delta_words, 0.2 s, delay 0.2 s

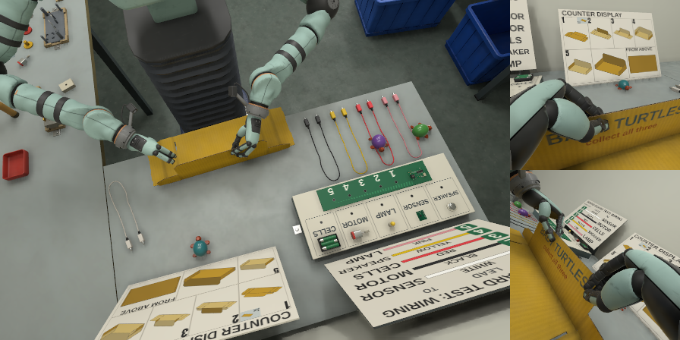R -281 761 310, 52 85 -9, 69 -47 -55, 0, tips 13 37 102, 18 45 104, 3 47 104. L -102 769 325, -66 67 -34, -35 14 93, 0, tips 14 -34 103, 18 -41 105, 4 -42 105. Base. Camera 853, -5 94 33, 100 6 0

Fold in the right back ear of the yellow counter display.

R left 12 up 9 near 15 tipnear 8 ccw 15 tipleft 7 open 7t500493502i500504501m500503502 L left 1 down 10 tipaway 1t505464476i495528482m500512492 B500500500
